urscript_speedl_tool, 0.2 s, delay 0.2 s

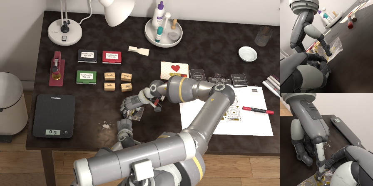R 149 1585 960, -7 100 -2, -97 -7 -22, 26, tips 11 18 105, 18 57 106, 3 57 105, -11 57 103, -23 59 92. L 139 1612 904, 0 94 35, 1 35 -94, 0, tips 27 -65 80, 25 -94 101, 5 -33 54, -8 -32 50, -18 -32 46. Camera 2360, 10 82 56, 99 -12 0

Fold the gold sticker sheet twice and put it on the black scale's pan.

speedl(in_tool([-0.003, -0.013, -0.003, -0.03, -0.04, 0.44]), a=5) # right
rq_move(180) # right
set_thumb([0.009, 0.024, -0.004]) # right
set_index([-0.005, -0.002, -0.005]) # right
set_middle([0.000, 0.000, 0.000]) # right
set_ring([0.000, 0.000, 0.000]) # right
set_little([0.000, 0.000, 0.000]) # right
speedl(in_tool([0.002, 0.001, 0.002, 0.00, 0.00, 0.00]), a=5) # left
rq_move(255) # left
set_thumb([0.000, 0.000, 0.000]) # left
set_index([0.000, 0.005, 0.005]) # left
set_middle([0.000, 0.000, 0.000]) # left
set_ring([0.000, 0.000, 0.000]) # left
set_little([0.000, 0.000, 0.000]) # left
